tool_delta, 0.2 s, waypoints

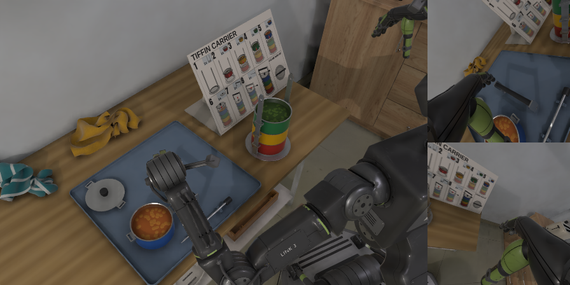R 492 548 858, 0 100 0, -40 0 91, 96, tips 15 -12 123, 21 106 124, 4 106 125, -13 107 122, -28 104 102. L -112 747 523, 1 100 0, 26 0 -96, 96, tips 15 26 115, 21 -119 115, 4 -120 117, -13 -121 113, -28 -116 94. Base. Camera 900, -1 75 67, 100 1 0

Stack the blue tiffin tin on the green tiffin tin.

R500500500 L458521528500499501500t500500499i500500500m500500500r500500501l499499499 B500500500
